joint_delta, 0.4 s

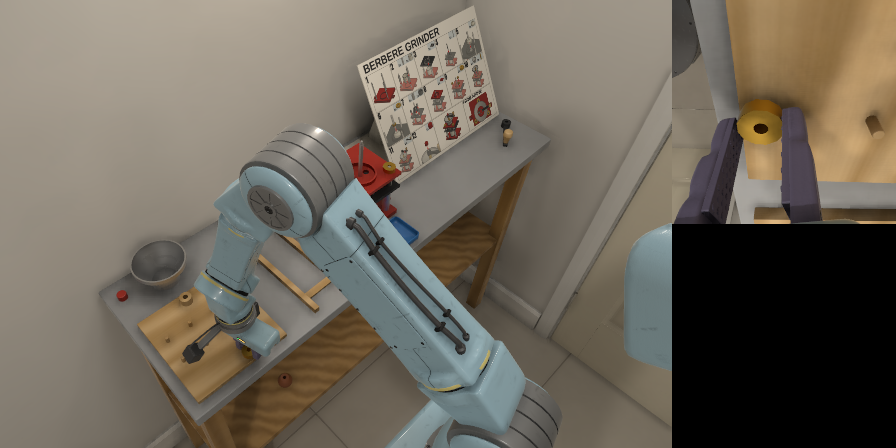R joints -14 42 1 118 -7 24 85, 494 116 830, 0 0 -100, 97 25 0, 27. Torso joints 523. Base. Camera 19 331 1705, 49 -46 -74, -69 -73 0

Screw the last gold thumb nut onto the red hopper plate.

R500486500502498513495473 B500500500
